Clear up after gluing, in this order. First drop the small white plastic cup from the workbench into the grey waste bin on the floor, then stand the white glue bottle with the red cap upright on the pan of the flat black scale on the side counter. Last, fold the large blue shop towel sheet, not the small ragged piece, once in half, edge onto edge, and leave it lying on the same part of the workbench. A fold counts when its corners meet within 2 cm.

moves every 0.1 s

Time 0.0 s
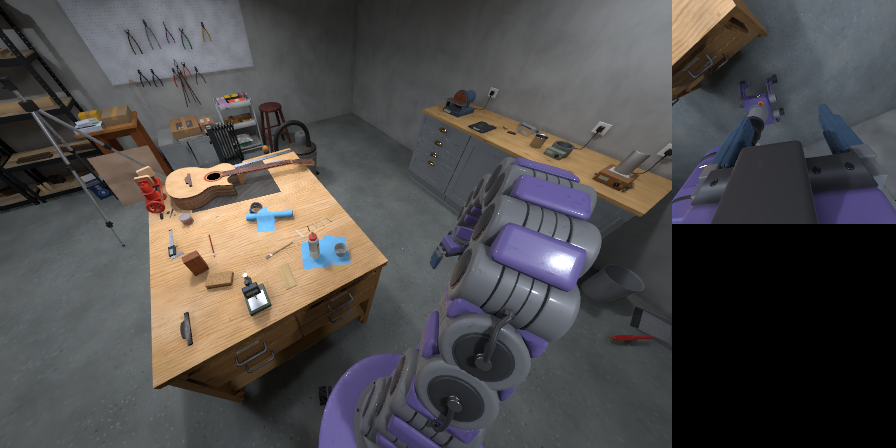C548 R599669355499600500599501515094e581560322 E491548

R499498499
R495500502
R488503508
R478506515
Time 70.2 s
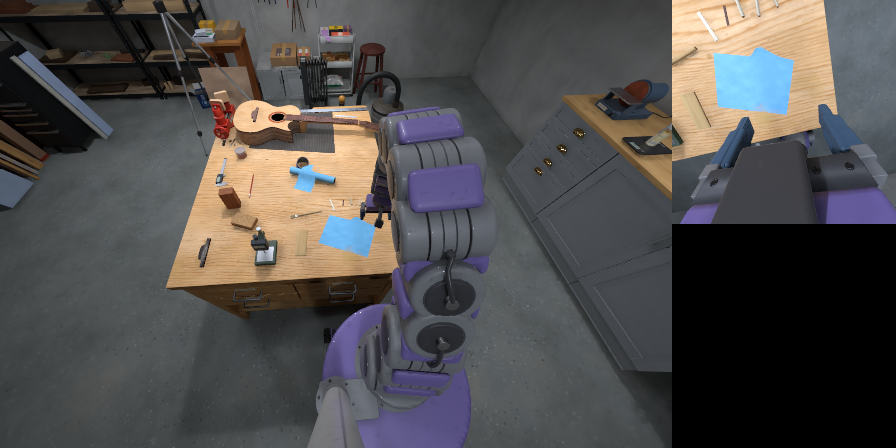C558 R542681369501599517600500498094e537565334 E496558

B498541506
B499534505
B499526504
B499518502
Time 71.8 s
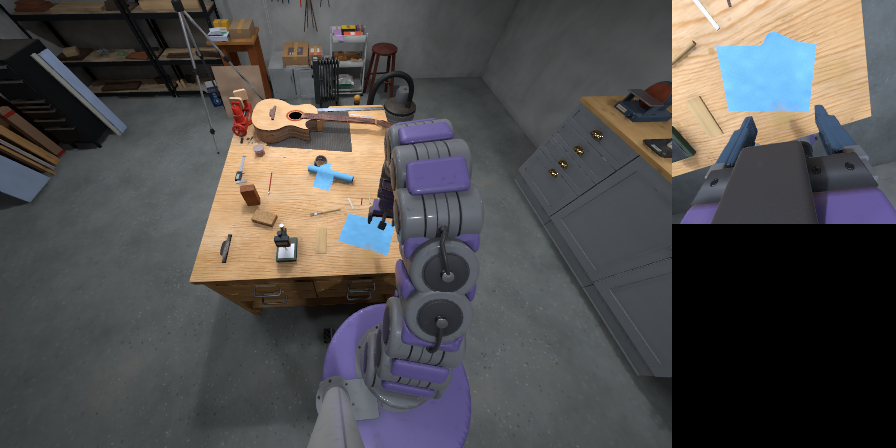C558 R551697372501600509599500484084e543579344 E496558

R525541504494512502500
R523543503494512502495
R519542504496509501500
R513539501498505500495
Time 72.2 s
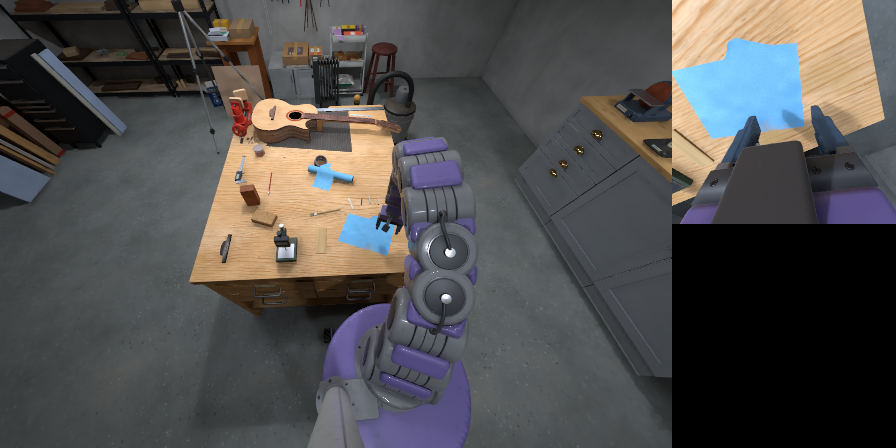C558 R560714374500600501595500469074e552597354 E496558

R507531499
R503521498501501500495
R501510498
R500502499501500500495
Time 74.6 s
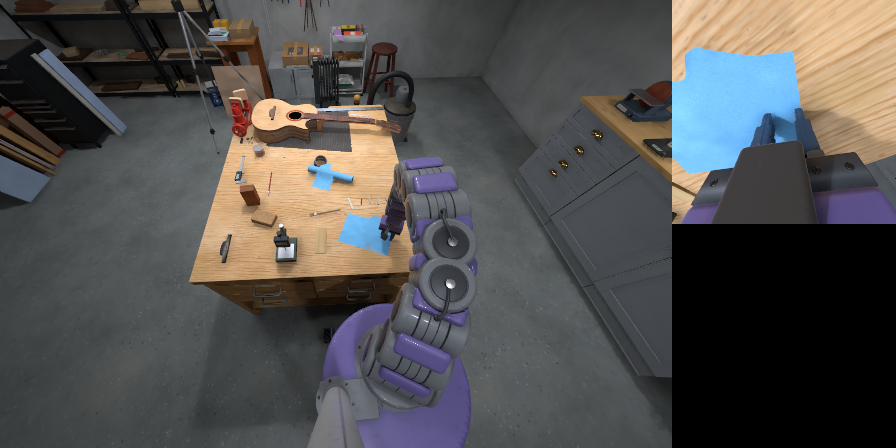C558 R564735376500600499594500465031e557615358 E496558

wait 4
R499499499
hold
hold
R499500499
R499501499
hold
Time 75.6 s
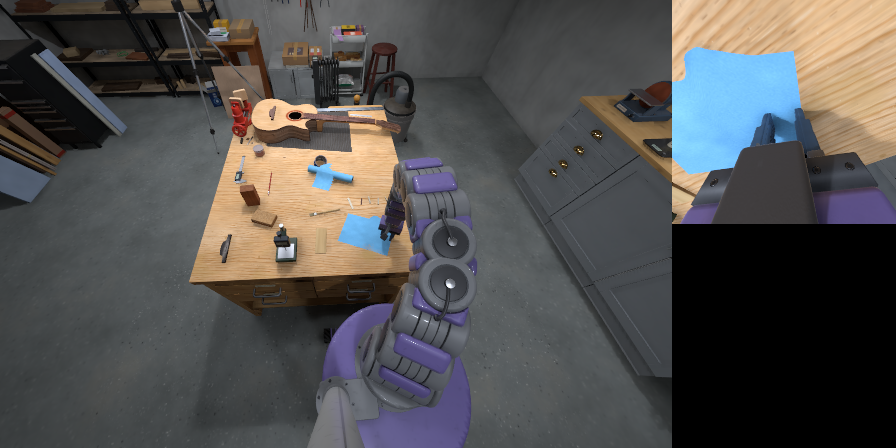C558 R563735376500600500594500465031e557615358 E496558

hold
R499501499501500500495
hold
R499501498
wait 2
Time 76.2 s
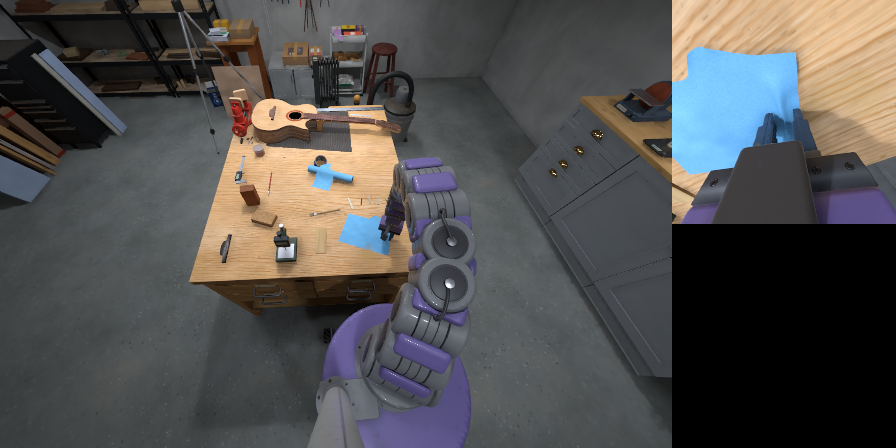C558 R563735376500600501594500465026e557615358 E496558

R500501498499500500495
hold
hold
hold
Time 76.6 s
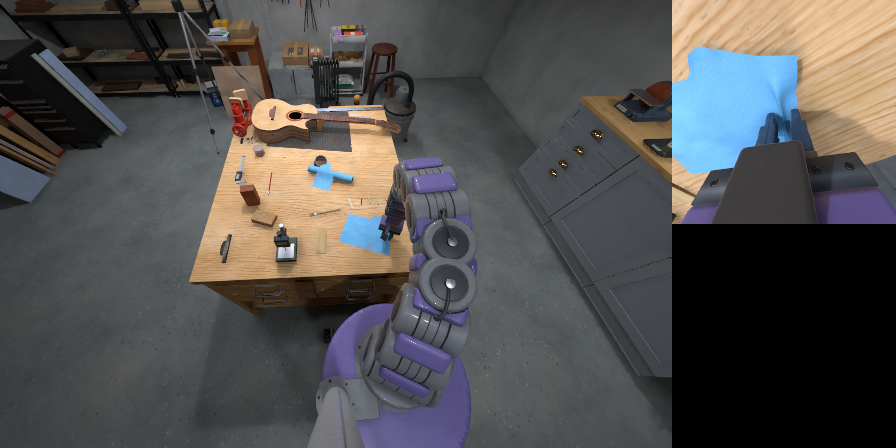C558 R563735376500600500594500465021e557615358 E496558

R499500499501500500494
hold
hold
hold
R500500498500500500495
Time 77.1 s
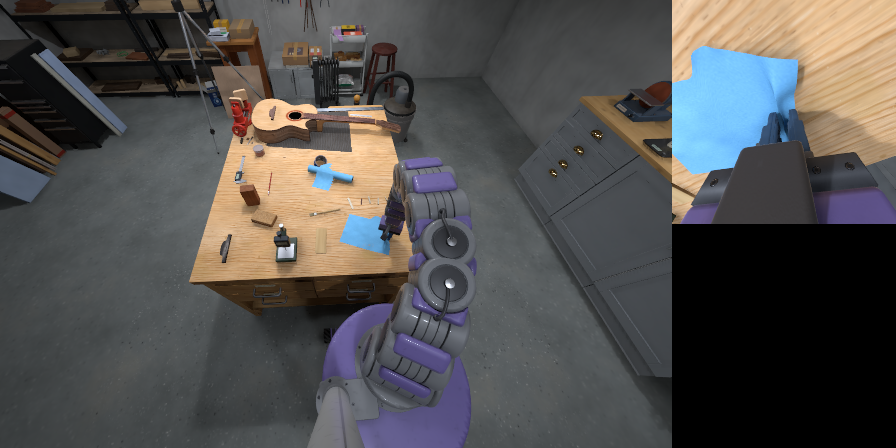C558 R563735376500600500594500465015e557615358 E496558

hold
hold
hold
R499500499500500500497
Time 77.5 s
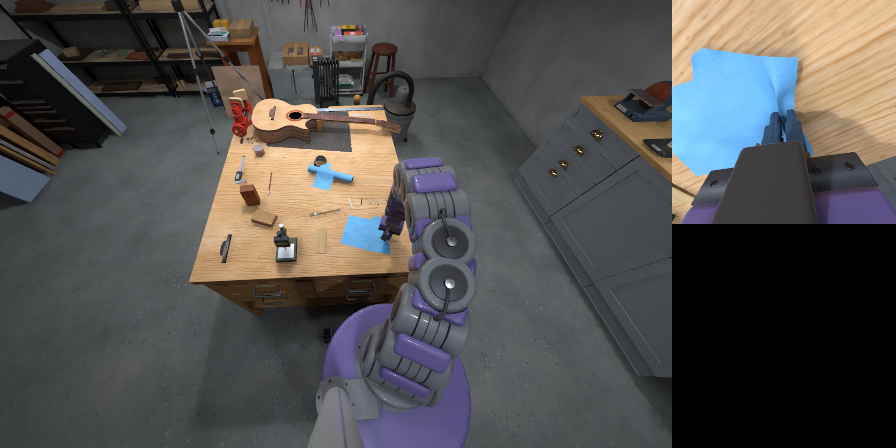C558 R563735376500600500594500465006e557614358 E496558

hold
hold
hold
R500500498500500500495
hold
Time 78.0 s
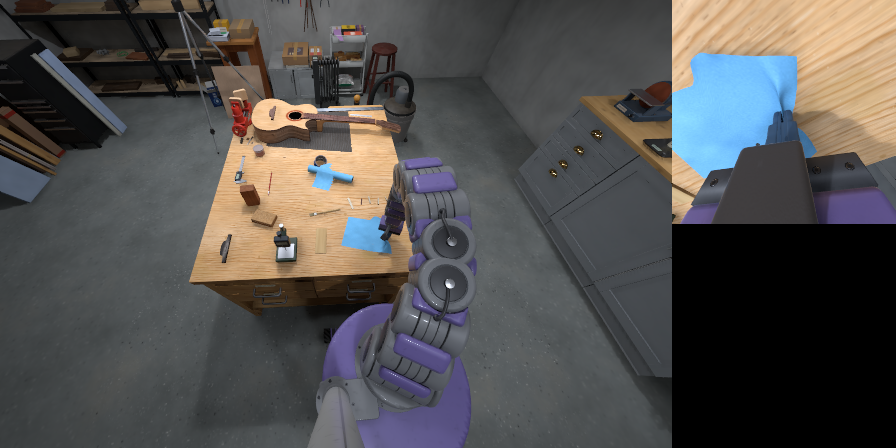C558 R563735376500600500594500466002e557615358 E496558

hold
hold
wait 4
R499490499498500497500
R499479499497500493500
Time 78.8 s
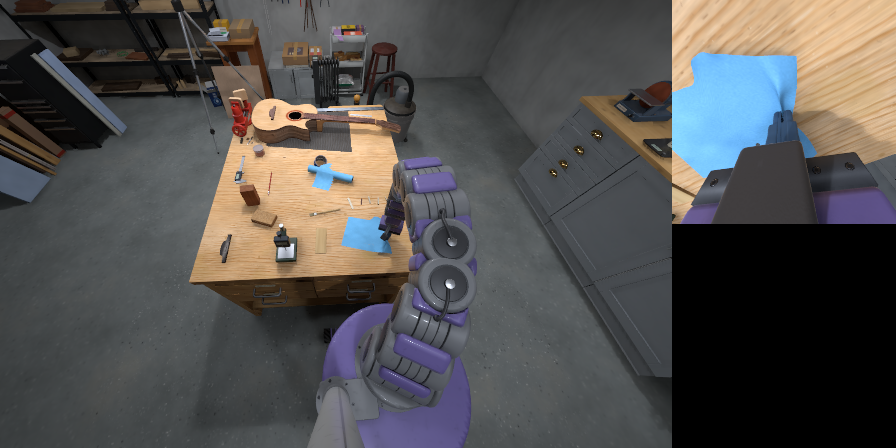C558 R563733376502600499594498466002e555613357 E496558

R498466498496500489500
R499457497495500486500
R500451497494500483500
R501450497493500483500
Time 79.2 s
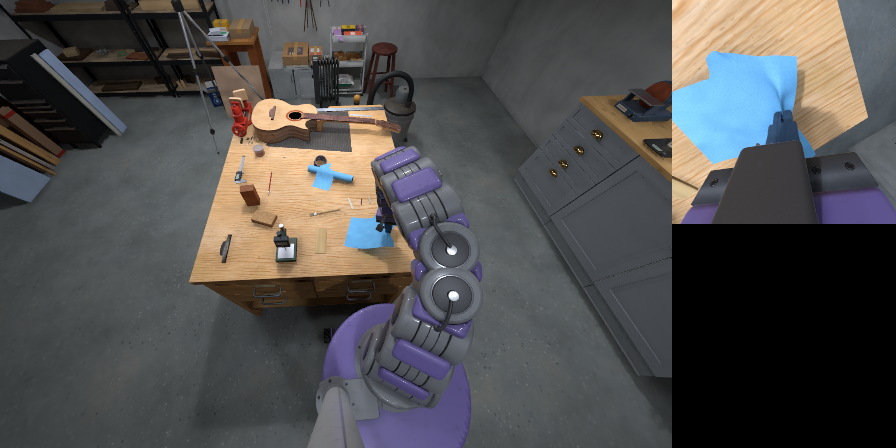C558 R563716375522597493591477467002e538602353 E496558

R502449499493500483500
R504448498493501482500
R506448497493501482500
R505450498493500482500
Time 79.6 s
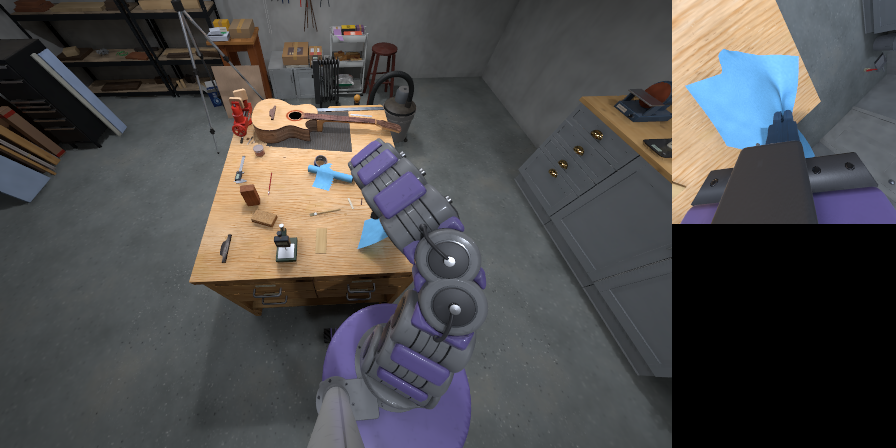C558 R565693375545588484582452470002e525593348 E496558

R500461498494500484500e483494501
R494473501495501488500e488498507
R483490506497501493500e492508510
R476506509e495516510
